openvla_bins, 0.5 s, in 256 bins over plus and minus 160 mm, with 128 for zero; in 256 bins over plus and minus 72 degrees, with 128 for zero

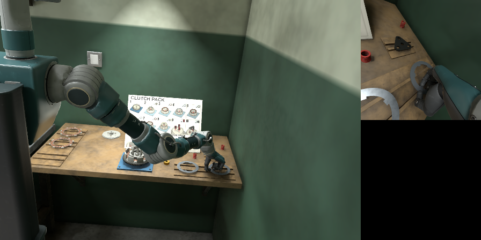R 156 257 1393, -15 93 34, 88 -3 48, 4, tips 17 32 107, 18 58 108, 6 43 67, -10 40 60, -21 39 54. Base. Camera 757, 9 -92 -38

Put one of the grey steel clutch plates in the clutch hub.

131 102 117 128 128 128 0 128 128 127 128 128 128 128 128 126 127 129 126 128 129 126 128 128 128
